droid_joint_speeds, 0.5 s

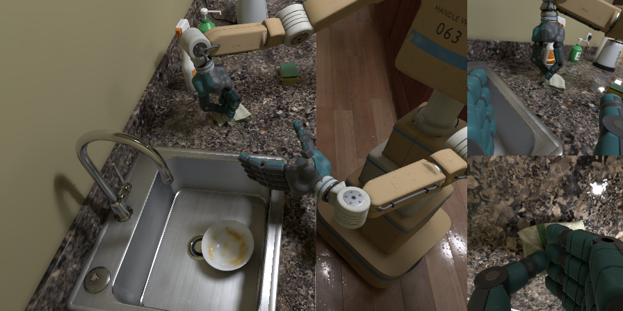R joints 46 37 51 -149 113 3, 575 -473 926, -19 4 -98, -96 21 20, 0, tips 0 -8 176, 43 11 182, 14 11 182, -14 11 182, -43 11 182. L joints 40 -5 52 83 -76 14, 593 -167 991, 0 -99 -11, -97 -2 23, 156, tips 0 97 180, 43 -93 183, 14 -93 183, -14 -93 183, -43 -93 183. Torso joints 569. Camera 974 258 1650, -32 -56 -77, -81 58 -8

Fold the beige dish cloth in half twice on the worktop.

[-0.19, 0.06, 0.42, 0.12, 0.02, 0.15, 1.00, 0.000, 0.000, 0.000, 0.000, 0.000, 0.000, 0.000, 0.000, 0.000, 0.000, 0.000, 0.000, 0.000, 0.000, 0.000, 0.00, 0.00, 0.00, 0.00, 0.00, 0.00, 0.00, 0.000, 0.000, 0.000, 0.000, 0.000, 0.000, 0.000, 0.000, 0.000, 0.000, 0.000, 0.000, 0.000, 0.000, 0.000, 0.000]
